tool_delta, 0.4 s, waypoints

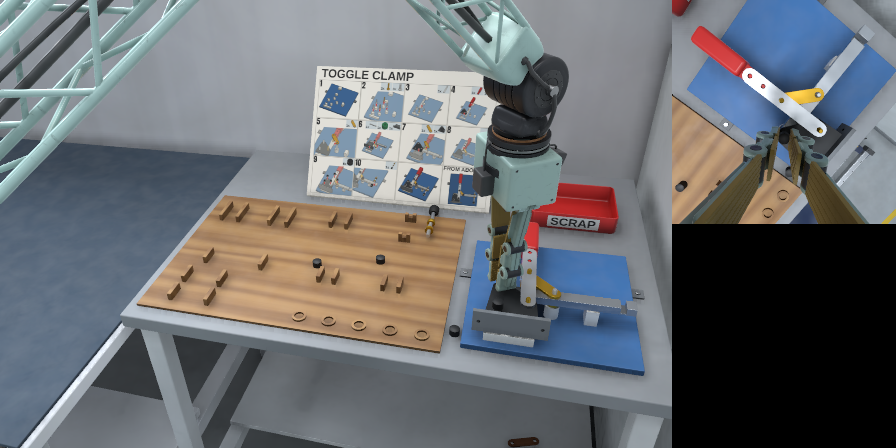R 242 660 817, 0 100 0, 24 0 -97, 17. Base. Camera 744, -3 55 83, 100 6 0

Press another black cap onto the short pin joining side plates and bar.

R499500511500500500483 B500500500
